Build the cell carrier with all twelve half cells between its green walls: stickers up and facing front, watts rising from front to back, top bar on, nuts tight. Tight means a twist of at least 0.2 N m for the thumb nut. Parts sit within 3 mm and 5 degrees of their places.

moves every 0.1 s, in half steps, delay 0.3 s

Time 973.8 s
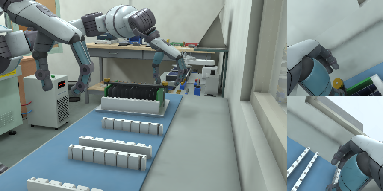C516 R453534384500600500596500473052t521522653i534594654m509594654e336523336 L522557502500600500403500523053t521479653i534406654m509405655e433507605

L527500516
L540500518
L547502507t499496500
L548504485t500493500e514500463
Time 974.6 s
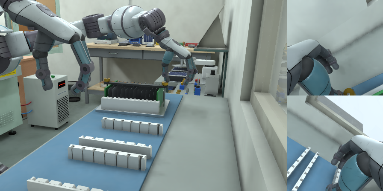C516 R453534384500600500596500473052t521522653i534594654m509594654e336523336 L533557503499600500403499523055t518481653i534406654m509405655e435508601

L457498492t500502500
L457498517t499503500e485488535
L467500533
L475502537t497504500
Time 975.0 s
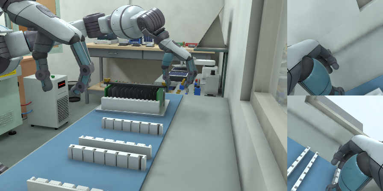C516 R453534383500600500596500473052t521522653i534594654m509594654e336523336 L530557495499600500403499523049t523475653i534406654m509405655e437508595

L484504531
Lt496503500
Lt499501500
hold
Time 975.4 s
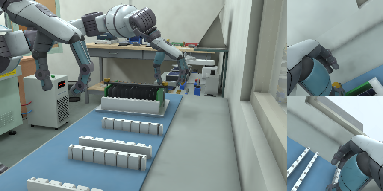C516 R453534384500600501596500473052t521522653i534594654m509594654e336523336 L522557500500600500403500522052t523478653i534406654m509405655e434506603

Lt501499500
L498500501t501498500i500501500m500502499
L489502504t501495500i500505500m500506499
L479504507500494500500m500505500
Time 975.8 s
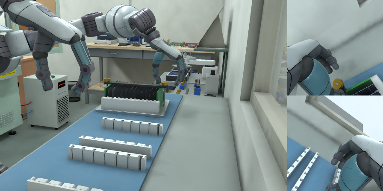C516 R453534384500600500596500473052t521522653i534594654m509594654e336523336 L522557501500600500403500523053t521479653i534406654m509405655e433507605

L482504504500458500500t500496500i500505500m500504500e508508487
L492502501500418500500t500497500i500504500m500504500
L500502494503394501500t500497500i500504500m500505500
L502500493504388501500t500497500i500504500m500504500e528468388
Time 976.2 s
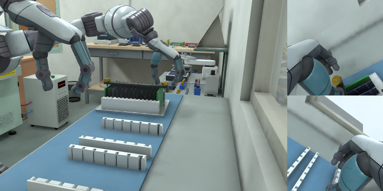C516 R453534384500600500596500473052t521522653i534594654m509594654e336523336 L519557502500600500402500519044t522475653i534410654m509411654e433507606

L502500495504388501500t500497500i500504500m500504500e524464377
L501498497506388498500t500497500i500504500m500505500e522474371
L501500497506388500500t500496500i500504500e511466364
L501500497504396501500i500504500m500505500e508470368
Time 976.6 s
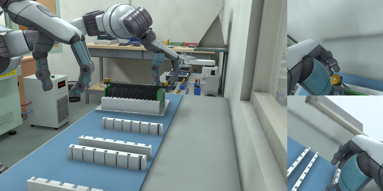C516 R453534384500600500596500473052t521522653i534594654m509594654e336523336 L519558502499600499413498451036t522472653i534415654m509416654e437505593

L501498497504430501500t500496500i500505500m500505500
Lt499496500i500505500m499500500
Lt499496500i500502500
L498500501502508499500t500496500i500499500m500500499
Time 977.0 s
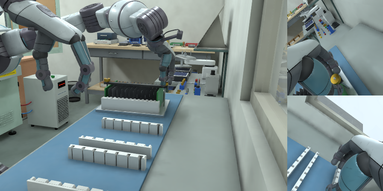C516 R453534384500600500596500473052t521522653i534594654m509594654e336523336 L519558502500600499468499405027t522468653i534420654m510421655e440499569

L499500498500544500500t500496500
L500500500500586500500t500496500e485478588
L499500503498610501500t500496500
L498498505498616501500t500500499i500501500
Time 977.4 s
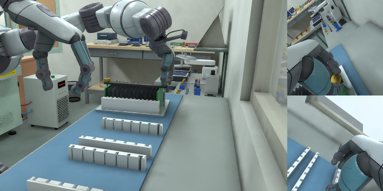C516 R453534384500600500596500473052t521522653i534594654m509594654e336523336 L519558502500600500470500405022t521463653i534422655m509420654e440499564

L499500504496616501500t500491497i499506498m499505498
L499500504496616501500t501481494i498511497m499510497
L501500504496608499500t501474491i498513496m499512496e475538609
L502500506494602500500
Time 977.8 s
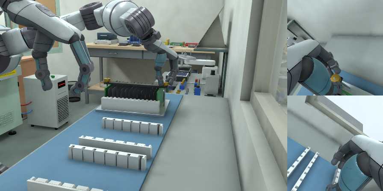C516 R453534384500600501596500473052t521522653i534594654m509594654e336523336 L519558502499600502413500450021t522462653i534422655m509420654e437496584

L501500504494594502500t501474491
L504500505494588502500e491552552
L505500502496584501500
L505502502496582501500t500475491
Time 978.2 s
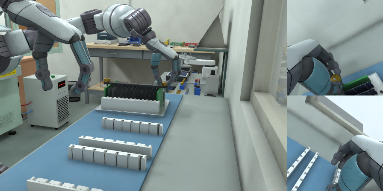C516 R453534384500600500596500473052t521522653i534594654m509594654e336523336 L519558502500600502402499522016t523460653i533424654m508422654e433503604

L505504502496582501500
L504504501496582501500e522588484
L506504500497584503500e535610454
L506508500497588503500e539598431
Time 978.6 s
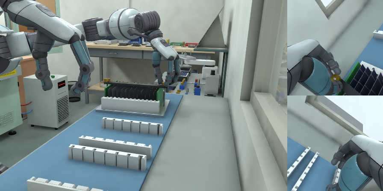C516 R453534384500600500596500473052t521522653i534594654m509594654e336523336 L519557502500600502425499567016t523460653i534424654m508423654e432513611

L506508500499594503500
L506506498501600502500
L506506498501594504500t497476491
L505506496499558504500
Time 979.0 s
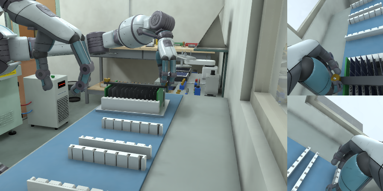C516 R453534384500600500596500473052t521522653i534594654m509594654e336523336 L519558503501600500482500598016t524460653i534424654m508423654e438531604

L503506497501522504500
L501504497
hold
Lt496479493i498511496m500507497
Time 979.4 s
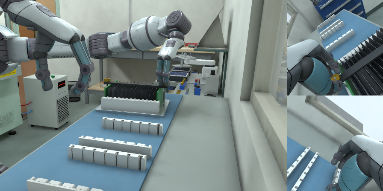C516 R453534384500600500596500473052t521522653i534594654m509594654e336523336 L520558503500600499532501595015t525459653i534423654m508424653e444533586

Lt497490497i499505499m500503499
Lt500500499i500499500m500499500
Lt500501500
Lm500499500
Lt499500500i500499500m500499500
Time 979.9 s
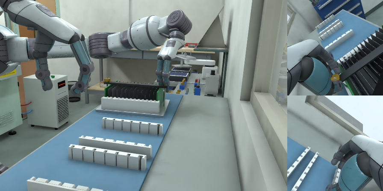C516 R453534384500600500596500473052t521522653i534594654m509594654e336523336 L520558503500600500533500595016t525459653i534423654m508424653e444533585

Lt499500500i500498500m500498500
Lt499502500i500496500m500496500
Lt499503500m500497500
Lt499502499m500499500
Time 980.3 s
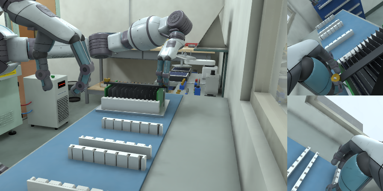C516 R453534384500600500596500473052t521522653i534594654m509594654e336523336 L520558503499600500533500594020t526462653i534421655m508422654e444533584

Lt499501500
L500498500500478500500t498501500m501499500e491498533
L500496500502446499500t497502501m501498501
L499494504502422499500
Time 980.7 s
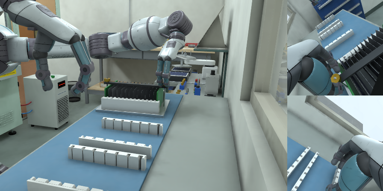C516 R453534384500600500596500473052t521522653i534594654m509594654e336523336 L520558502499600500533500594026t525465653i534418655m508419654e444533584

L497496503499416498500e468494596
L496498501497414499500t499500500
L498500501497416497500
L497502499497438497500
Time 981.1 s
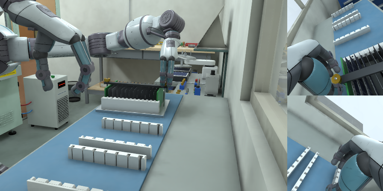C516 R453534384500600500596500473052t521522653i534594654m509594654e336523336 L520558503499600502496498600029t522467653i534417655m509418654e441533594

L498508501499470498500
L500508500
hold
hold
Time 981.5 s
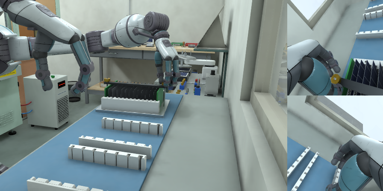C516 R453534384500600501596500473052t521522653i534594654m509594654e336523336 L519558502499600500450499586029t522467653i534417655m509417654e436530608

hold
Lt500499500i500501500m500501500
Lt500495500i500504500m500504500
Li500505500m500505500
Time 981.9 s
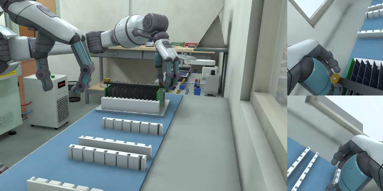C516 R453534384500600500596500473052t521522653i534594654m509594654e336523336 L519559502499600501449499586029t522467653i534417655m509417654e436530608

Lt500495500i500505500m500505500
Lt499500500i500505500m500505500
Li500505500m501500500
Lt500492498i499503499m500503498
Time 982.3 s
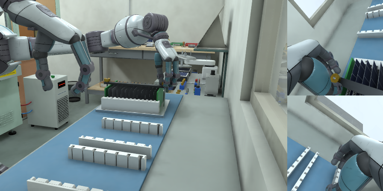C516 R453534384500600500596500473052t521522653i534594654m509594654e336523336 L519559503499600501449499586022t522464654i534421655m509421654e436530608

Lt502481494i498506497m499507496
Lt503475492i498509496m499510495
Lt502480494i499508497m499508497
Lt502479494i498509497m500509497
Lt502478493i498510497m500510497
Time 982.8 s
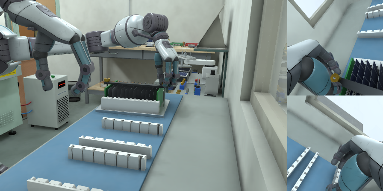C516 R453534384500600500596500473052t521522653i534594654m509594654e336523336 L519559503499600501449499586017t521462653i534424654m509423654e436530608

Lt503475492i498511497m500511496
Lt503474491i498512496m499512495
L500500500500506500500
L500500500500526500500
L500500500500548500500
L500500500498562501500e519514457
L500500500499562503500
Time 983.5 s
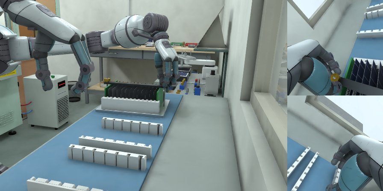C516 R453534384500600500596500473052t521522653i534594654m509594654e336523336 L519559503500600501452499587016t521461653i534424654m508424654e436530608

L499498498501554502500t499476492m500509496
L497498499500542500500t496477492
L496498499500524500500t496475491i498515495
L496498499t494476491
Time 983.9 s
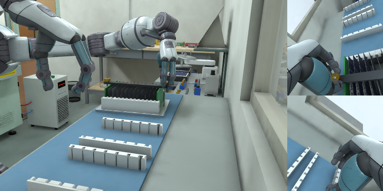C516 R453534384500600500596500473052t521522653i534594654m509594654e336523336 L520559503500600500489500599015t527460653i534422655m508426653e439533602

L496498499503502501500m501507497
Lt493476491
hold
L496498499501512502500
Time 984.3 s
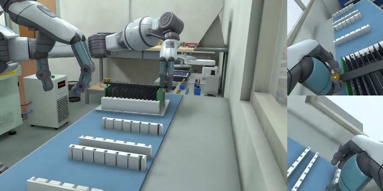C516 R453534384500600500596500473052t521522653i534594654m509594654e336523336 L520559503500600499503501600015t527460653i534422655m507427653e441534596

L496498499501526502500t492476491
L496498499501528502500
hold
Lt490476491i497516495m501506497
